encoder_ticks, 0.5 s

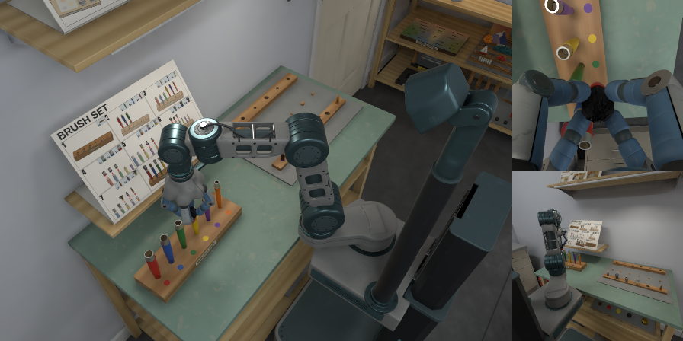R joints -44 4 7 91 3 83 -93, 455 338 249, 0 -1 -100, -65 76 -1, 28, tips 0 -23 155, 24 0 156, 0 24 156, -23 0 156. Torso joints 594. Base. Camera -86 751 1184, 39 -52 -76, -80 -60 0
1551,2092,2124,3080,2077,2989,985,28,0,-23,155,24,0,156,0,24,156,-23,0,156,594,0,0,2048

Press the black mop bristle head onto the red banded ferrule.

1522,2049,2365,2744,2048,3083,1024,13,0,-5,146,-7,1,137,0,-9,135,8,1,137,594,0,0,2048
